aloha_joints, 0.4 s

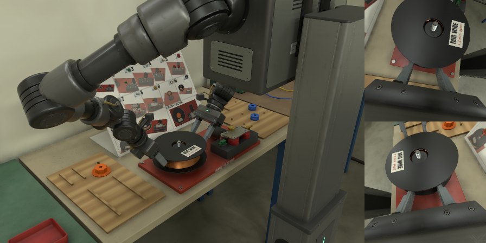R joints 61 30 -124 100 -6 -7 -130, 365 -49 85, -1 69 -72, 100 1 0, 56. L joints 50 45 -99 105 -31 -13 42, 361 154 85, 0 -56 -83, -100 -2 1, 56. Torso joints 940. Base. Camera -414 755 731, 65 -61 -46, -69 -73 -1
[0.866, 0.786, -1.732, 1.838, -0.535, -0.222, 0.726, 0.51, 1.062, 0.515, -2.159, 1.742, -0.101, -0.127, -2.271, 0.51, 0.940, 0.000, 0.000, 0.000]

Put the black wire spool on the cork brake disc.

[0.850, 0.769, -1.751, 1.788, -0.482, -0.186, 0.685, 0.50, 1.018, 0.498, -2.134, 1.687, -0.091, -0.097, -2.298, 0.51, 0.941, 0.000, 0.000, 0.000]
